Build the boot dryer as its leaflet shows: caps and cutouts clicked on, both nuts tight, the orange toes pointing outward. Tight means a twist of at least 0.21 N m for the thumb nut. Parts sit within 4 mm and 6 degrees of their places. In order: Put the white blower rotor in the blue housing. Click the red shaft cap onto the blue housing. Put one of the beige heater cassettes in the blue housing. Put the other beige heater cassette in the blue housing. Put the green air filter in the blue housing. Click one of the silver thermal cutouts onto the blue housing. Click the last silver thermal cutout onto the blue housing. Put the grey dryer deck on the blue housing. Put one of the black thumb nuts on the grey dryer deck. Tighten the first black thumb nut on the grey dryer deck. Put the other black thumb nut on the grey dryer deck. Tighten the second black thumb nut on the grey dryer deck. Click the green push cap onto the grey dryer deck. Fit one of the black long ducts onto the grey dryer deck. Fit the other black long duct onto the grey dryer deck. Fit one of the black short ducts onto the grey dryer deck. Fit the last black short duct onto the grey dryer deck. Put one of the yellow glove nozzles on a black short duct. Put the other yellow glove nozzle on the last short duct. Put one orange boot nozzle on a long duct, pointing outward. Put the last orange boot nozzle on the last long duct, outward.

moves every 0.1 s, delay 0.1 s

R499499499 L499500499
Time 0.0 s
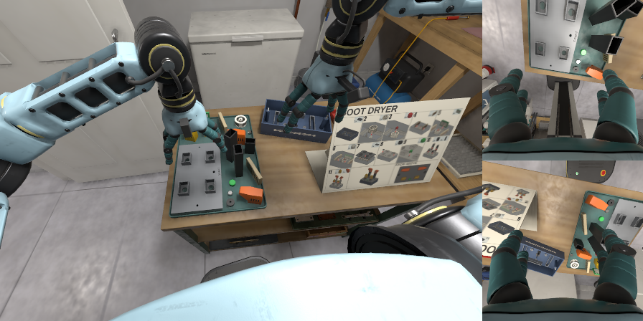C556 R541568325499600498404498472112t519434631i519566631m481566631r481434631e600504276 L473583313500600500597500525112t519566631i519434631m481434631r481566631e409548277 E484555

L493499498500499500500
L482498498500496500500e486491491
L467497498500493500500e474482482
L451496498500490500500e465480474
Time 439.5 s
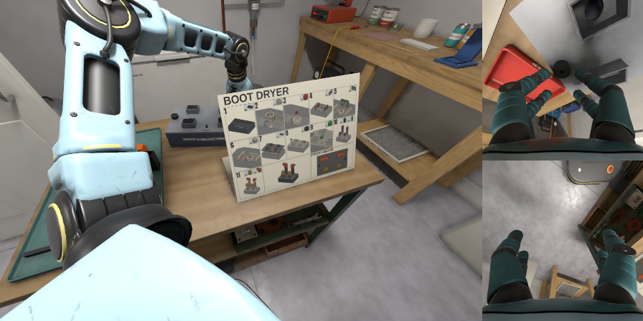C549 R604570244497600500425498567112t519434631i519566631m481566631r481434631e594506168 L502590396511597523411499546035t518526631i519474631m481474631r481526631e447516327 E542548

L496506500500474500500e505505504
L497505500500473500500e507503503
L497503499501475500500e507503503
L498501499501481500500e506502502
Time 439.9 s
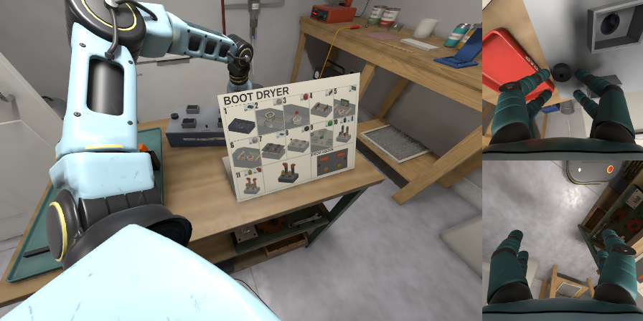C549 R604570244497600500425498567112t519434631i519566631m481566631r481434631e594506168 L500592396503597526401499515035t518526631i519474631m481474631r481526631e449517327 E542548

hold
L499499499
hold
hold
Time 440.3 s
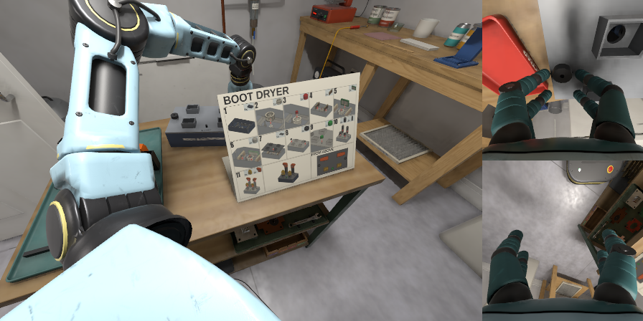C549 R604570244497600500425498567112t519434631i519566631m481566631r481434631e594506168 L500592396500596527400499502035t518526631i519474631m481474631r481526631e450517328 E542548

hold
Lt500497499i500503499m500502500r500497499
Lt500493498i500510498m500509498r500491498
Lt500497499i500504499m500503499r500497499
Lt500493499i500510498m500510498r500490498
Lt500497501i500498501m500502501r500498501
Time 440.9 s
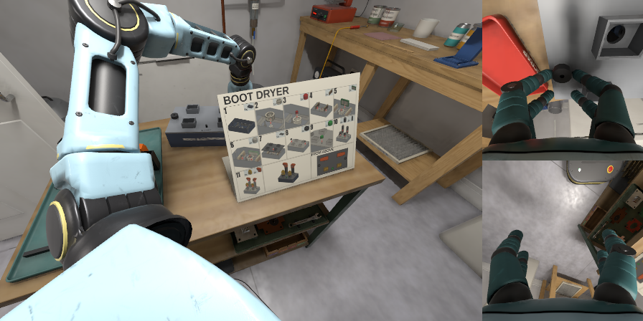C549 R604570244497600500425498567112t519434631i519566631m481566631r481434631e594506168 L500592396500596527400499502026t518521630i519479630m481479630r481520630e450517328 E542548

hold
Lt500503501i500497501m500501502r500499502
Lm500503501r500497501
hold
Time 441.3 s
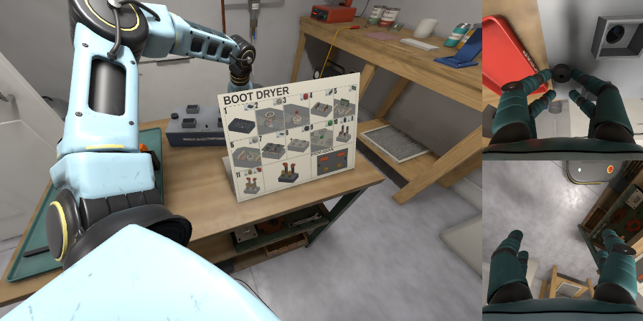C549 R604570244497600500425498567112t519434631i519566631m481566631r481434631e594506168 L500592396500596527400499502026t518519631i519477631m481482631r481518631e450517328 E542548

Lm500505500r500495500
L499499499m500505500r500495500
Lm500505500r500495500
Lt500495499i500506499m500504499r500496499
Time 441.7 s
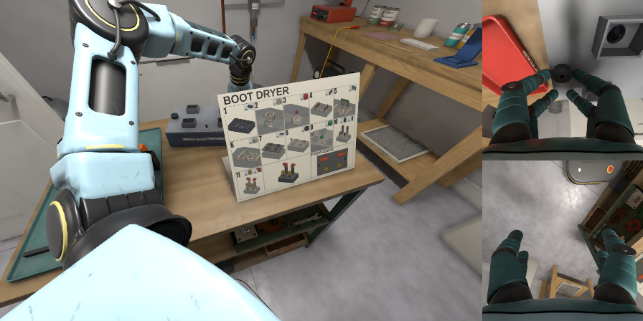C549 R604570244497600500425498567112t519434631i519566631m481566631r481434631e594506168 L500592396500596527400499502029t518522631i519477631m481486631r481513631e450517328 E542548

Lt500490497i500514496m500510495r500490495
Lt500494500i500505500m500501500r500499500
L499499499500501500500t500499500i500502500
L500499499500508500500t500495498i500509497m500505498r500495498
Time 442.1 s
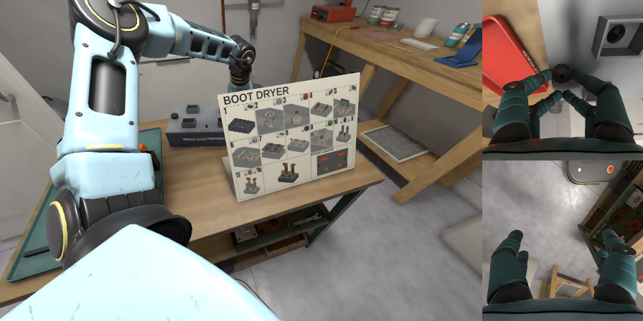C549 R604570244497600500425498567112t519434631i519566631m481566631r481434631e594506168 L500592396500596527400499502023t518519631i519479631m481493629r481507629e450517328 E542548

L501500499500515500500t500490496i500517494m500513494r500487494
L502500499500522500500t500488495i500521491m500516491r500483491
L502500499500525500500i500521492m500515493
L502499498500526500500m500514493r500486493
